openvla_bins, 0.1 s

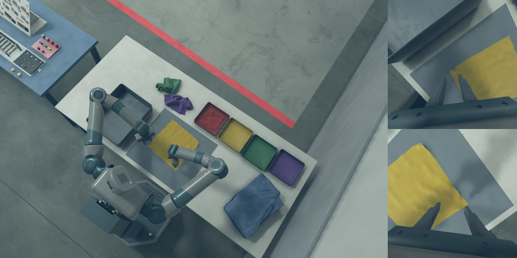R -137 229 2152, -5 34 94, 10 94 -34, 75. L -335 90 2161, -1 37 93, 89 -42 18, 37. Base. Camera 2976, 5 -34 -94

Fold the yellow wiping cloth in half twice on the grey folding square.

129 134 129 128 128 128 107 130 130 135 129 131 141 73 128 128 128
